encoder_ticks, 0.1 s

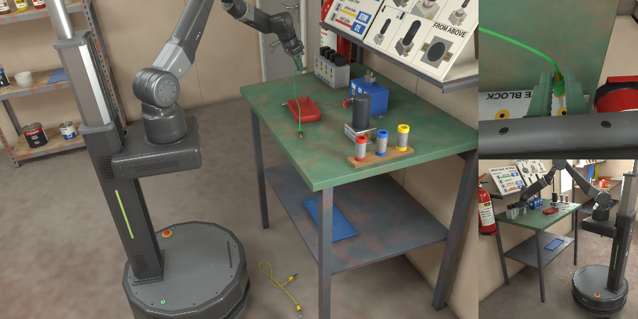R joints -42 58 63 -15 42 40, 645 389 918, 33 6 -94, -19 98 0, 13. Torso joints 495. Base. Camera 249 -1279 1570, 4 84 -54, 99 -12 -11
1571,2708,2769,1876,2531,2509,13,495,0,0,2048

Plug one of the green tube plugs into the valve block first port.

1569,2717,2752,1877,2537,2508,0,495,0,0,2048
